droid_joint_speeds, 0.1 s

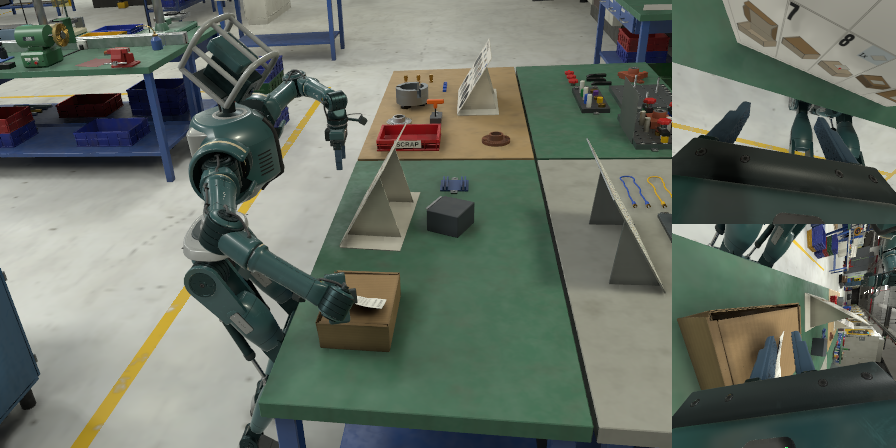R joints 93 79 -121 64 -22 98 -36, 360 -453 123, -10 88 -47, -10 46 88, 22. L joints 114 77 -108 137 -82 90 -122, 304 279 173, 0 0 -100, -2 -100 0, 90. Torso joints 373. Base. Camera 552 -1740 986, -12 88 -46, 99 10 -8

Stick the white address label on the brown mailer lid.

[0.00, 0.00, 0.00, 0.00, 0.00, 0.00, 0.00, 0.80, 0.00, 0.00, 0.00, 0.00, 0.00, 0.00, 0.00, 0.18, 0.000, 0.000, 0.000, 0.00]
